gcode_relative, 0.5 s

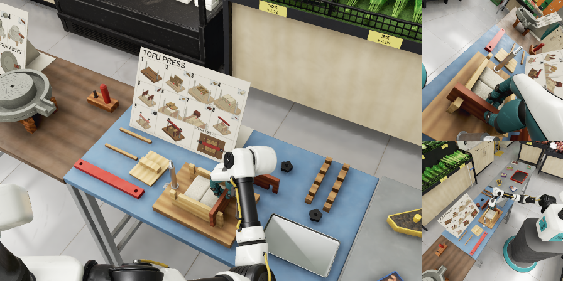R 458 -340 105, -4 -2 -100, 47 88 -3, 7, tips 15 36 124, 24 58 125, 6 58 125, -10 43 56, -22 42 51. Base. Camera -284 -354 1228, 65 4 -76, 1 -100 -4

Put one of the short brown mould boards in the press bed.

G91 G1 X0.4 Y0.4 Z-11.3 A0.3 B-1.5 C0.0 S0.0
